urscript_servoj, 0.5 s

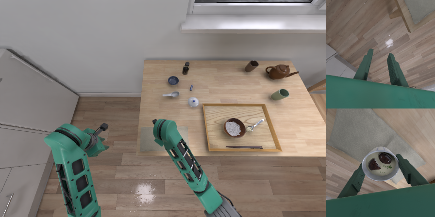R joints -34 -19 36 91 127 139 108, 330 -9 71, -1 0 -100, 80 -60 0, 79. L joints 13 -54 64 103 120 148 55, 288 302 148, 0 0 -100, -78 -63 0, 38. Torso joints 425. Base. Head 0 69. Camera 256 0 742, 36 0 -93, 0 -100 0
servoj([-0.5997, -0.3245, 0.6266, 1.5863, 2.2168, 2.4258, 1.8905]) # right
rq_move(61) # right
servoj([0.2236, -0.9415, 1.1186, 1.7893, 2.0862, 2.5907, 0.9667]) # left
rq_move(163) # left
set_torso([0.425])
set_base([0.000, 0.000, 0.0000])
set_head([0.0006, 1.1995])

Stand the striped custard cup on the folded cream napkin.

servoj([-0.6038, -0.3050, 0.5788, 1.5783, 2.2699, 2.3523, 1.9463]) # right
rq_move(86) # right
servoj([0.2245, -0.9410, 1.1189, 1.7884, 2.0870, 2.5911, 0.9660]) # left
